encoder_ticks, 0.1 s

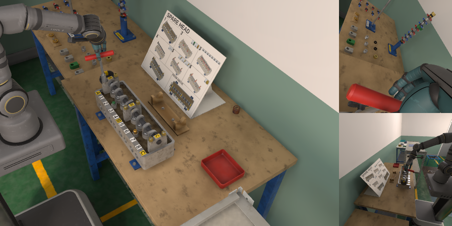R joints -11 -5 -12 119 39 49 -77, 422 84 281, 0 -1 -100, 60 80 -1, 29, tips 13 17 105, 17 59 105, 3 59 105. Torso joints 586. Base. Camera 29 -981 1101, 39 58 -72, 84 -54 2
1923,1996,1912,3408,2489,2600,1176,29,13,17,105,17,59,105,3,59,105,586,0,0,2048

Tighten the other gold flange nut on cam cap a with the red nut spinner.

1935,2107,1888,3283,2518,2824,905,21,13,22,105,17,54,105,3,54,105,586,0,0,2048
